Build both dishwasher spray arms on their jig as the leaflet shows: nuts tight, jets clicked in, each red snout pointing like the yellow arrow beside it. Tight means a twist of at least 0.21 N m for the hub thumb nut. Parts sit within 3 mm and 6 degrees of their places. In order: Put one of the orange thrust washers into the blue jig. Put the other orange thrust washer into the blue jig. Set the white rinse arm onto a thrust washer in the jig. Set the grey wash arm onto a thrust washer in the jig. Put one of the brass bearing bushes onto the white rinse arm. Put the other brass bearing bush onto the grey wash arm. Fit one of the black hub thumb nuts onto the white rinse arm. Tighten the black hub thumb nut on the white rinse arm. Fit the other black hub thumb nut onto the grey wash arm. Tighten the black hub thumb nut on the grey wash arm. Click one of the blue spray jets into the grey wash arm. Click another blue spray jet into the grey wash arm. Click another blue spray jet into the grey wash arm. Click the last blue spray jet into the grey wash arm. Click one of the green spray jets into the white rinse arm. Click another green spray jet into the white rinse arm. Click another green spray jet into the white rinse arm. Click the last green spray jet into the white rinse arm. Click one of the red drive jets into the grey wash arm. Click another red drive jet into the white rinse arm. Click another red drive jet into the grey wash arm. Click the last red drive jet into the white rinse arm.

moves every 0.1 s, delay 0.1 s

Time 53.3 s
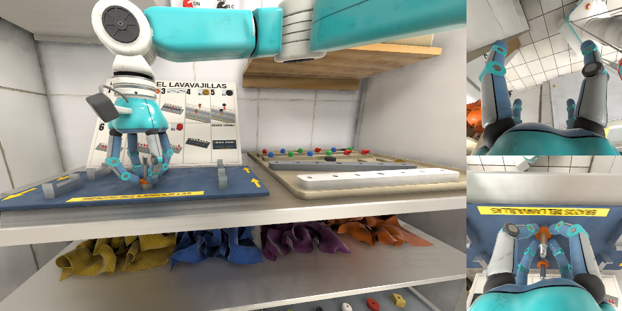C512 R466523316501600500420501560033t500476623i523500623m500523623r478500623e535459332 L403498225500600501583500557126t500573623i573500623m500427623r427500623e380455157 E466512

hold
hold
Rr499500500
hold
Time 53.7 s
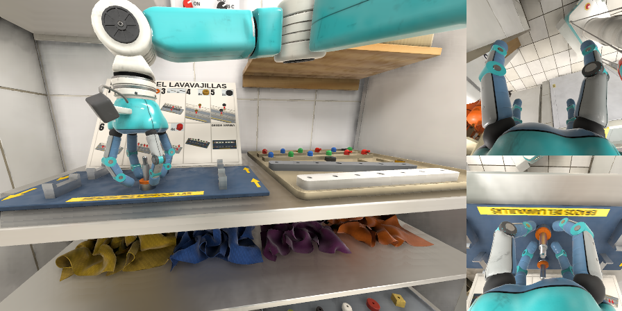C512 R466523316501600500420501560039t500474623i526500623m500526623r474500623e535459332 L403498225500600501583500557126t500573623i573500623m500427623r427500623e380455157 E466512

hold
R501490500e500492498
R501482500
R501476499
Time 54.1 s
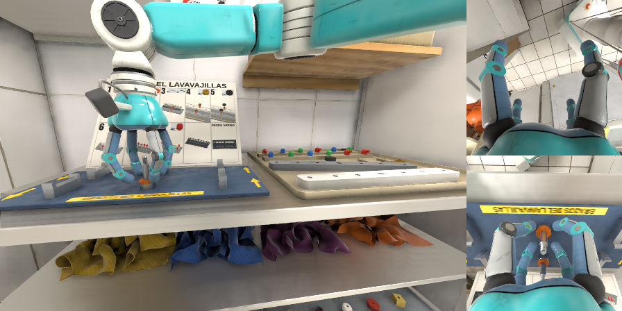C512 R466520316501600500420501560039t500474623i526500623m500526623r474500623e536456331 L403498225500600501583500557126t500573623i573500623m500427623r427500623e380455157 E466512

R502473499
R507473499501501499500
R515475499503501499500t500496500i504500500m500504500r496500500
R528480499503502499500t500488500i512500500m500512500r488500500
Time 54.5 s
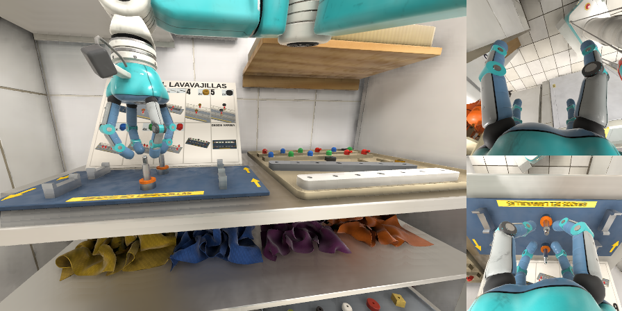C512 R468510316502600501420501561039t500474623i526500623m500526623r474500623e537452331 L403498225500600501583500557126t500573623i573500623m500427623r427500623e380455157 E466512

R540484500503502499500t500486500i514500500m500514500r485500500
R548490501503502499500m500511500r489500500e542488505
R551495501502502499500e546489503
R551498502501502499500e548496503
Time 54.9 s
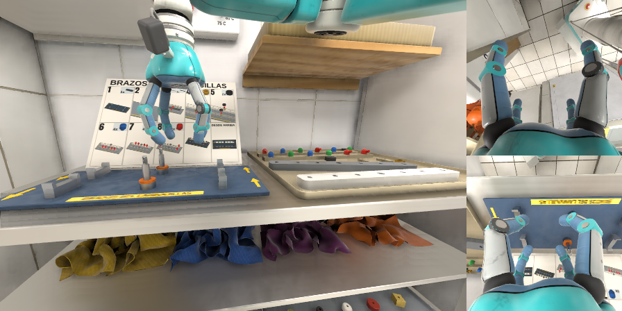C512 R489505317503600506422499563067t500460623i540500623m500540623r460500623e557445333 L403498225500600501583500557126t500573623i573500623m500427623r427500623e380455157 E466512

R552499504e550501501
R552501505r499500500e552502497
R552502505499500500500
R551503505499499500500
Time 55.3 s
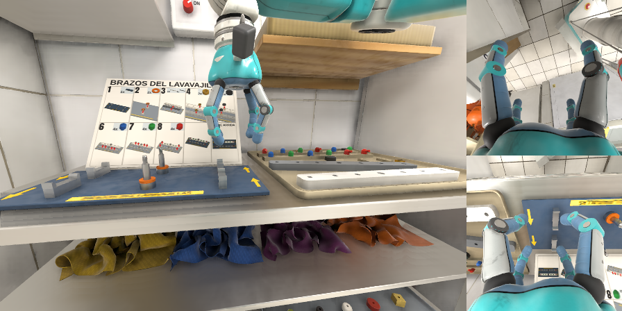C512 R511506319503600506423499564068t500459623i541500623m500541623r459500623e580446332 L403498225500600501583500556126t500573623i573500623m500427623r427500623e380455157 E466512

R551503506499499500500
R551504506499499500500
R552504506498499500500
R551504506498499500500
